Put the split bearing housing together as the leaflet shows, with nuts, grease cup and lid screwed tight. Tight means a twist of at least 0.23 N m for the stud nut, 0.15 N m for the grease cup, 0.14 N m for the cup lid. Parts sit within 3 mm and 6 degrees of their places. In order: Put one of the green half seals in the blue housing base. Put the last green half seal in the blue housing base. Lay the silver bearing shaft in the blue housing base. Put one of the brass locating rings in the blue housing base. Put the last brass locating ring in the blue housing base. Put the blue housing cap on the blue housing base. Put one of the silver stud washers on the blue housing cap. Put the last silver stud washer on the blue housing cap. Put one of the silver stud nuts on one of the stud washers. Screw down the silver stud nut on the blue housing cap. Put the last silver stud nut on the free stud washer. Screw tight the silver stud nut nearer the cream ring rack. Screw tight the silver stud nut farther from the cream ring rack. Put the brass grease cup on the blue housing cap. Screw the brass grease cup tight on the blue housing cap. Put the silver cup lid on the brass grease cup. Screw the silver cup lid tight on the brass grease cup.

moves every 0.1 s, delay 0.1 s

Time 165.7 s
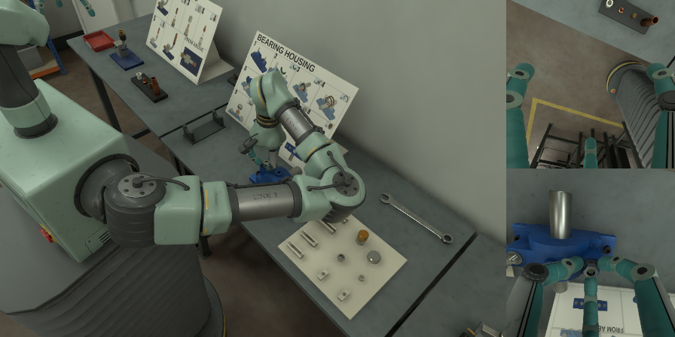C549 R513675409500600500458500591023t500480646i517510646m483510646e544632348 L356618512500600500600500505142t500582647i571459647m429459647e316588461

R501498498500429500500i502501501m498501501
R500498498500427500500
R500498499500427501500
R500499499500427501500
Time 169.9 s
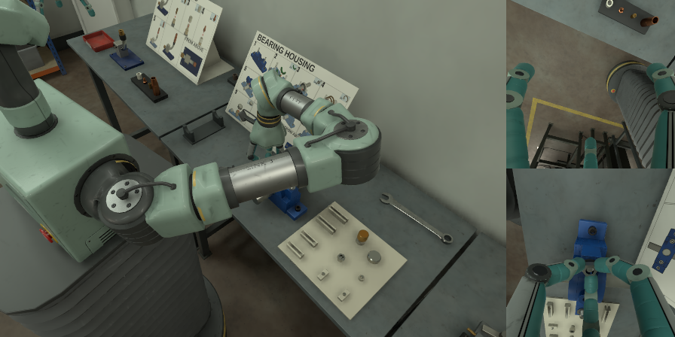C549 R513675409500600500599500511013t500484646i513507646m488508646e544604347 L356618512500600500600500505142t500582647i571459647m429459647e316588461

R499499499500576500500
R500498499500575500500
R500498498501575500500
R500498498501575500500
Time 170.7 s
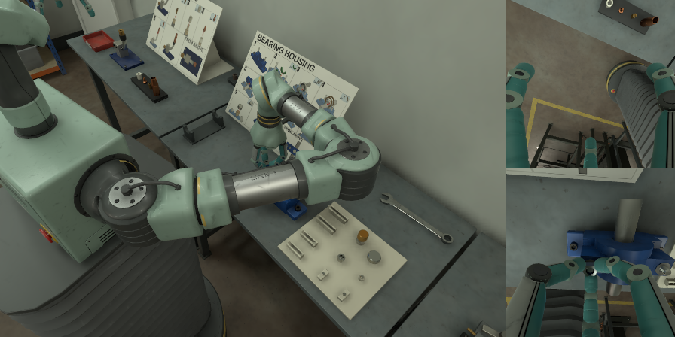C549 R513675409499600500502500400013t500484646i512507646m488507646e545614346 L356618512500600500600500505142t500582647i571459647m429459647e316588461

R500499499500575500500
R501498499500576500500
R501498499500576499500
R501498499500576499500
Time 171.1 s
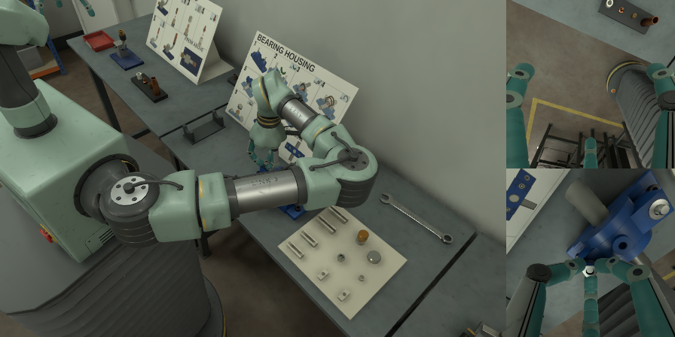C549 R512676409499600500428500431013t500485646i512507645m488508646e546619346 L355618512500600500600500505142t500582647i571459647m429459647e316588461

R501498499500575500500i495497498
R501499498500575500500
R501499498500576500500i494497498
R501499498500576500500i494497497
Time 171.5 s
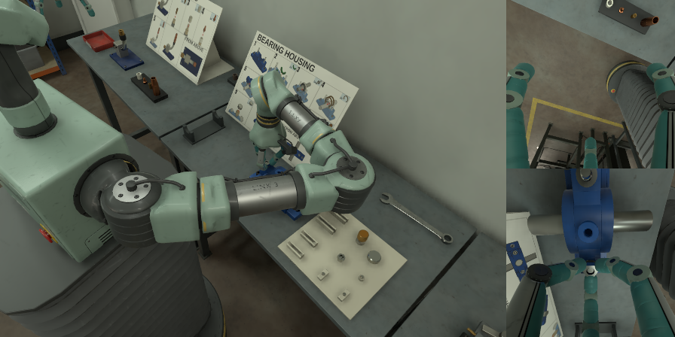C549 R513675409500600500400500506014t500485646i512508646m487508646e545625347 L355618512500600500600500505142t500582647i571459647m429459647e316588461

R501499498500576500500
R501499498500575500500m506494497
R501499497500575500500
R501499497500563500500
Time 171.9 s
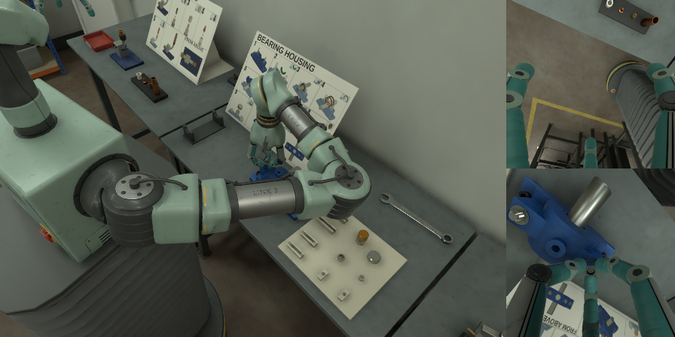C549 R513675409500600500429500571013t500485646i512508646m488508646e545629347 L355618512500600500600500505142t500582647i571459647m429459647e316588461

R501499497500542500500i493496497m506495496
Rt500502499
hold
Ri493497496
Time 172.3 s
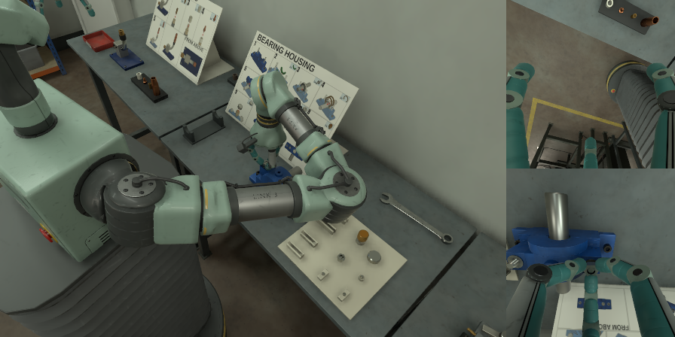C549 R513675409500600500477500597013t500485646i513508646m488508646e544634348 L356618512500600500600500505142t500582647i571459647m429459647e316588461

hold
R500499498500500500500
Ri492497497
hold
hold
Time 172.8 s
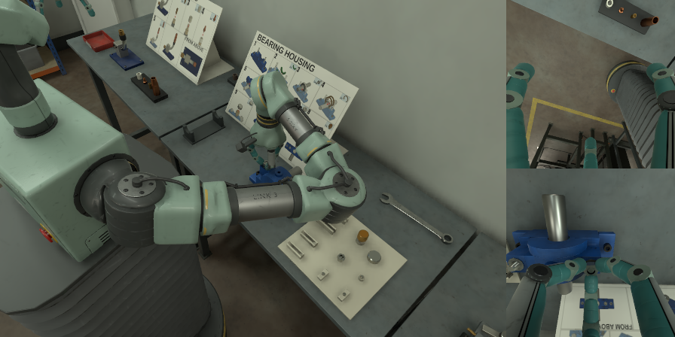C549 R513676409500600500480500598013t500485646i513508646m488508646e544634348 L356618512500600500600500505142t500582647i571459647m429459647e316588461

Ri493497497m505496498
R501499497500498500500t500501500i497499499m502498499
R501499497499497500500t500499500i501500500m499500500
R501499497499496500500t500498500i502501500m499501500
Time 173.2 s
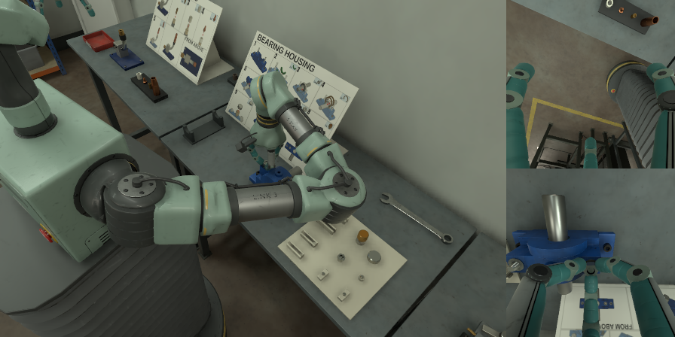C549 R513675409500600501480500598014t500485646i513508647m488508646e544634348 L355618512500600500600500505142t500582647i571459647m429459647e316588461

R500499498499492500500t500497500i503501500m497501500
R499499499500485500500t500496500i503502500m497502500
R499499499500467500500
R499498499500450500500t500498500i502501500m497501500
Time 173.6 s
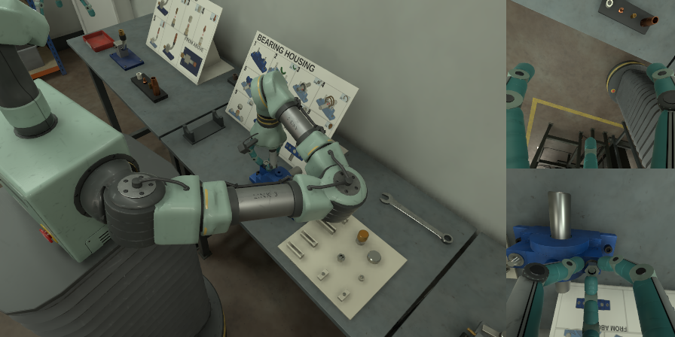C549 R513675409500600500470500595021t500481646i517510647m485510646e544633348 L356618512500600500600500505142t500582647i571459647m429459647e316588461

R500498499500437500500t500498500m497501500
R500498499501431500500t500498501i501500500
R500499498501429500500i501500500
R500499498500428500500
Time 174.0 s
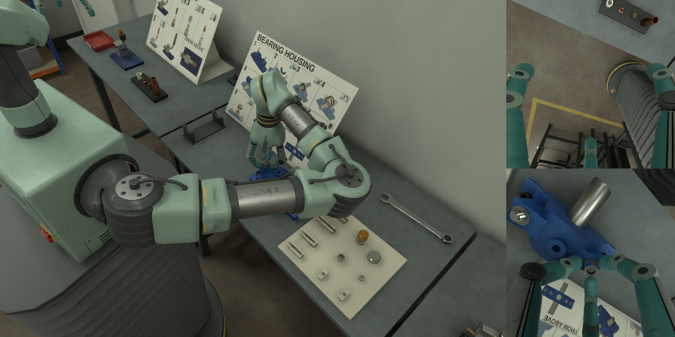C549 R513675409500600500412500547026t500478647i518511647m482511646e545626347 L356618512500600500600500505142t500582647i571459647m429459647e316588461

R500499498500428500500
R500499499500428500500
R500499498500428500500
R500499498500428500500
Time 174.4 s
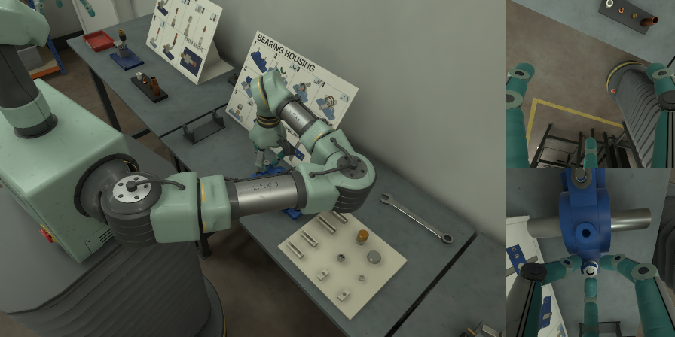C549 R513675409500600500404500471027t500478647i518511647m482511646e545621346 L356618512500600500600500505142t500582647i571459647m429459647e316588461

R500499498500428500500
R500499499500428500500
R501499499500428500500
R501499499500428500500
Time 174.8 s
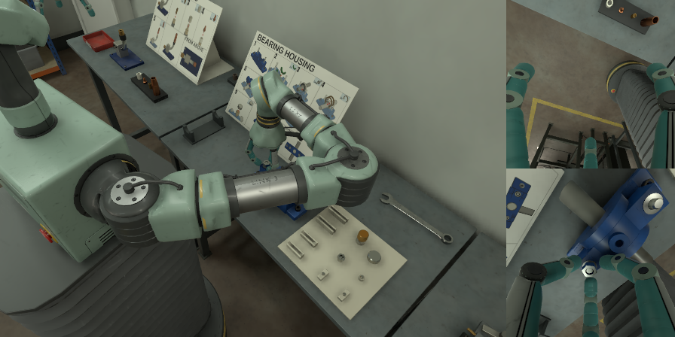C549 R513675409500600500454500411027t500478647i518511647m482511646e545615346 L356618512500600500600500505142t500582647i571459647m429459647e316588461

R500499499500428501500
R500499499500428501500
R500499499500428500500
R501499499500428500500
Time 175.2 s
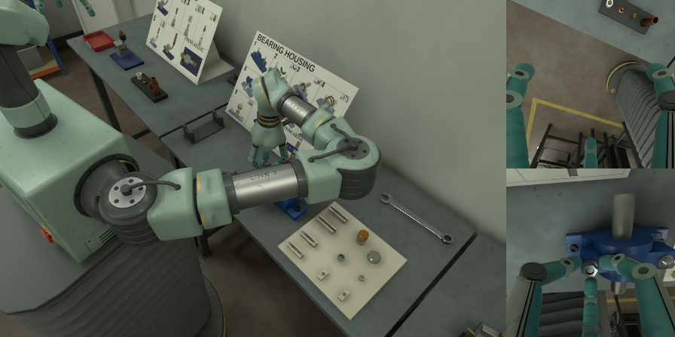C549 R513676409500600500521500402027t500478647i518511647m482511646e545612346 L356618512500600500600500505142t500582647i571459647m429459647e316588461

R501499499500428500500
R500499498500428500500
R500499498500428500500
R500499498500428500500
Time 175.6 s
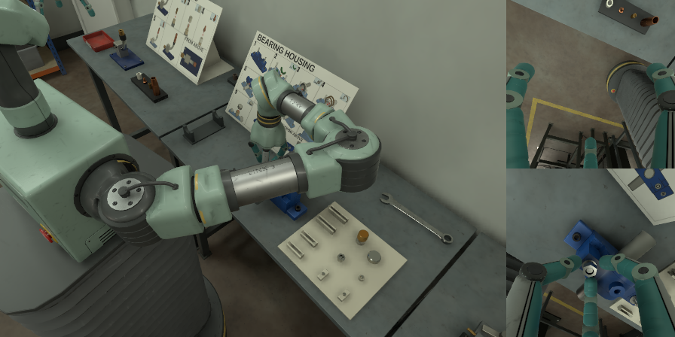C549 R513676409500600499589499455027t500478647i518511647m482511646e545606347 L356618512500600500600500505142t500582647i571459647m429459647e316588461

R500499498500428501500
R500499498500428501500
R500499498500428501500
R500498499500432500500
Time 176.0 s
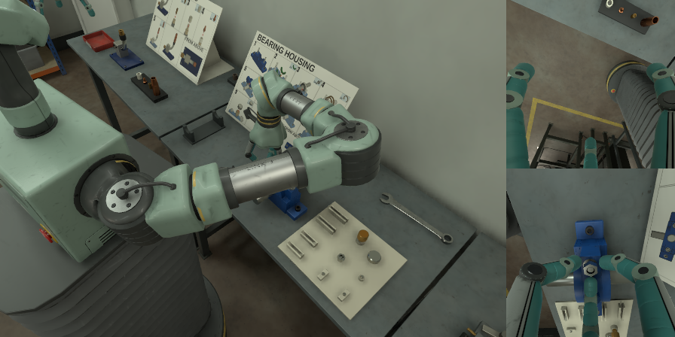C549 R513676409500600499595500532026t500478647i518511647m482510646e544602347 L355618512500600500600500505142t500582647i571459647m429459647e316588461

R500499499500450500500m499501501
R500498499501471500500
hold
hold
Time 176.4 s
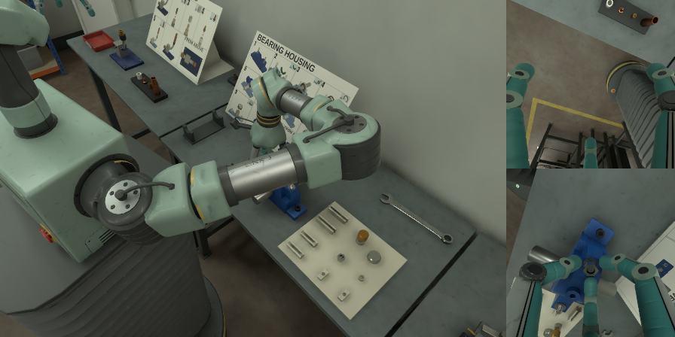C549 R513675409500600500572500569027t500478647i518511647m481511647e543600347 L356618512500600500600500505142t500582647i571459647m429459647e316588461

hold
hold
Rt500505500i495497500m505497500
hold
Rt500505500m505497500
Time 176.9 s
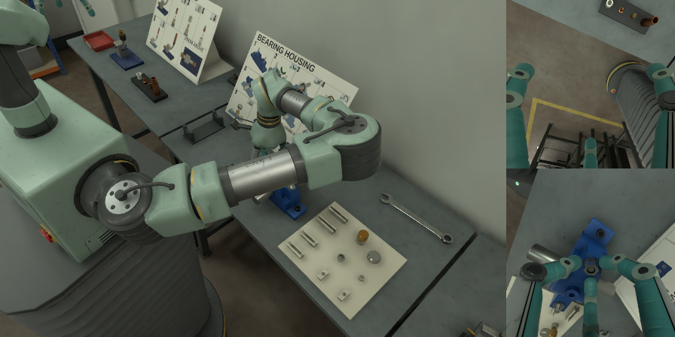C549 R513675409500600500572500569026t500479647i518510647m482511647e544600347 L356618512500600500600500505142t500582647i571459647m429459647e316588461

Rt500504499i496497498m505497498
Rt500506497i493496496m507496496
Rt500501500i499499500m500499500
R500499498500512500500m499500501
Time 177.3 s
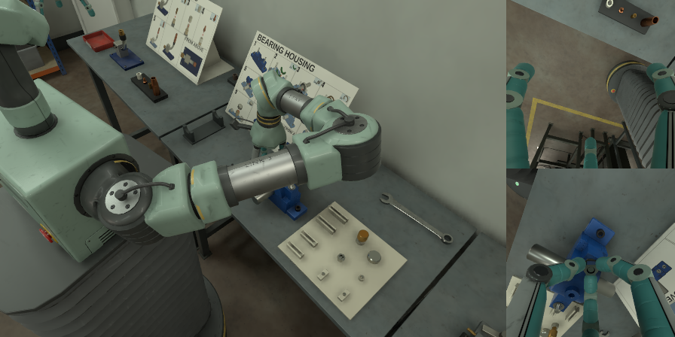C549 R513675409500600500572500569014t500485646i514508646m488507646e544600347 L356618512500600500600500505142t500582647i571459647m429459647e316588461

R500499498500534500500t500501500i497498499m502499500
R500499498500554500500t500505498i493496496m506497497
R500499498500567500500t500503498i495498497m503498498
R500498498500571500500t500502499i496499498
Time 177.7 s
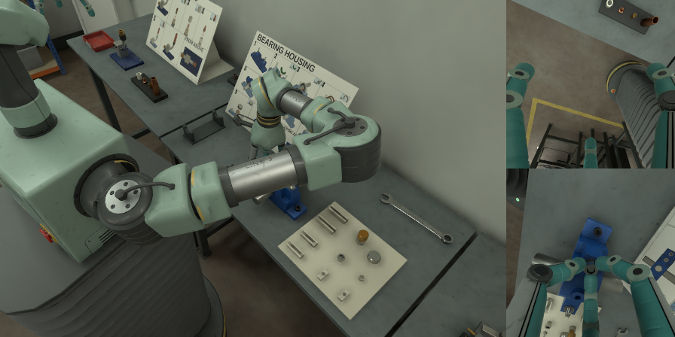C549 R513675409500600500592500539014t500485646i514507646m488507646e544602347 L355618512500600500600500505142t500582647i571459647m429459647e316588461

R500498498500573500500t500501499i497500499m500499499
R500498498500574500500t500503499i495499498m502498499
R500499498500574500500t500504498i494499497m503498498
R500499498500574500500t500505498i493498497m504497498
